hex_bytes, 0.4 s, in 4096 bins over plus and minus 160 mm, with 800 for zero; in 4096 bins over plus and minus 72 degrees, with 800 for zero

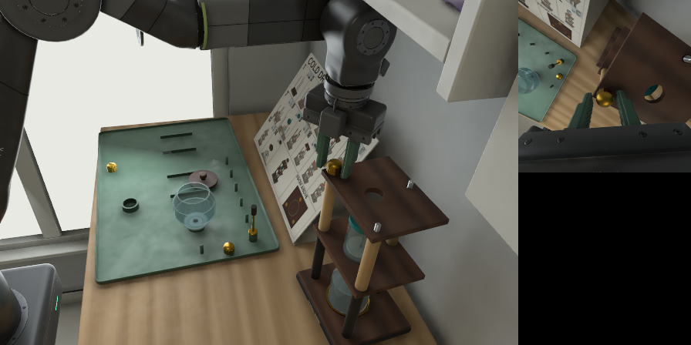R 134 426 557, -1 100 0, 81 0 -59, 35. Base. Camera 734, 2 62 78, 100 -3 0

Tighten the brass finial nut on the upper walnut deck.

7FD8008027F67F924FAF8800800800
